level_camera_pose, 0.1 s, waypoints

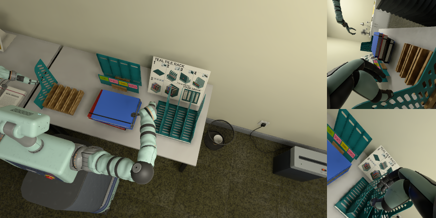R -12 1139 528, 0 100 0, 27 0 96, 27, tips 12 20 105, 18 59 105, 3 59 105. L -797 1293 804, 26 85 45, -93 11 34, 30, tips 13 -18 105, 18 -61 105, 3 -60 106. Base. Camera 1523, 5 90 43, 100 -5 0
R497785382500600500527500596027t500500500i500500500m500500500 L301823451526585545407511534030t500500500i500500500m500500500 B500500500

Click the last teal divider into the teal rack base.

Rm500500501 L302832456526585545407510534027t500499500i500502500m500501500 B500501500
